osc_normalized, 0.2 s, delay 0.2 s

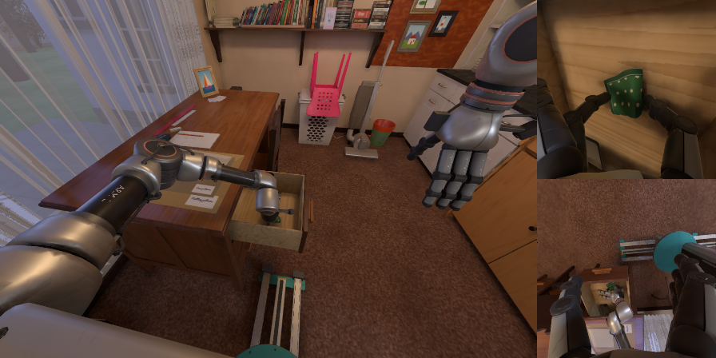R 476 -262 456, 0 0 -100, -100 0 0, 126, tips 0 -75 145, 23 74 146, 0 74 147, -23 74 147. L 608 92 30, 40 0 -92, -92 0 -40, 45, tips 0 32 145, 23 -103 129, 0 -30 147, -23 -103 129. Base. Camera 131 15 712, 72 14 -68, 18 -98 0

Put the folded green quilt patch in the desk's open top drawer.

[0.000, 0.000, 0.000, 0.000, 0.000, 0.000, -1.00, 0.000, 0.000, 0.000, 0.000, 0.000, 0.000, 0.000, 0.000, 0.000, 0.000, 0.000, 0.000, -0.007, -0.005, 0.003, 0.006, 0.043, 0.000, 0.20, 0.000, 0.000, 0.000, 0.000, 0.000, 0.000, 0.000, 0.000, 0.000, 0.000, 0.000, 0.000, 0.000, 0.000, 0.000]
